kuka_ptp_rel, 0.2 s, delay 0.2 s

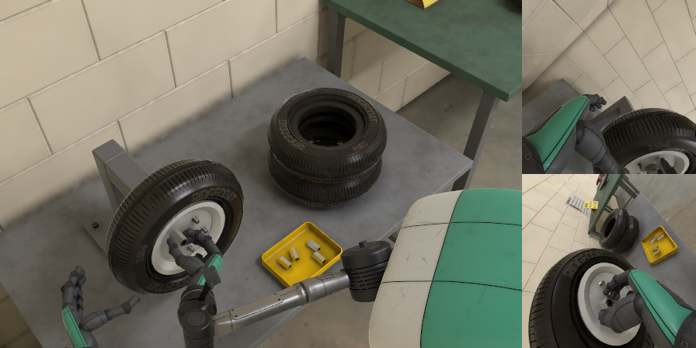R joints 53 -2 -68 76 146 110 18, 589 -24 304, 99 -16 0, -14 -90 -42, 29, tips 15 25 124, 24 69 125, 6 69 125, -10 40 66, -22 39 59. L joints 29 13 -3 73 96 -43 10, 647 126 274, 19 -98 -1, -98 -19 1, 96, tips 15 21 118, 21 -115 119, 4 -115 120, -13 -116 117, -28 -113 96. Torso joints 268. Base. Camera 25 358 1208, 45 -50 -74, -77 -64 -4

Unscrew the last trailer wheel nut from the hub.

R: PTP_REL {A1 -7.95, A2 0.12, A3 10.27, A4 9.73, A5 5.32, A6 -10.48, A7 10.30}
R: GRIP(19.3)
R: SET_thumb({thumb_x 0.0, thumb_y 2.0, thumb_z 0.0})
R: SET_index({index_x 0.0, index_y -2.0, index_z 0.0})
R: SET_middle({middle_x 0.0, middle_y -2.0, middle_z 0.0})
